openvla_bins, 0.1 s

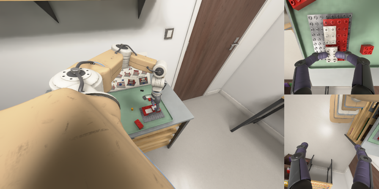R 331 212 63, 0 70 72, -53 -61 59, 126, tips 0 -74 146, 0 74 147. L 87 94 680, 0 71 71, -30 -67 68, 17, tips 0 17 130, 0 -17 131. Base. Head 58 46. Camera 613, 0 -70 -72

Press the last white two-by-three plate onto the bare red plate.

128 128 128 128 128 128 255 128 128 128 128 128 128 128 129 129 128 128 128 4 128 128 128 128 128 128 128 128 128 128 128
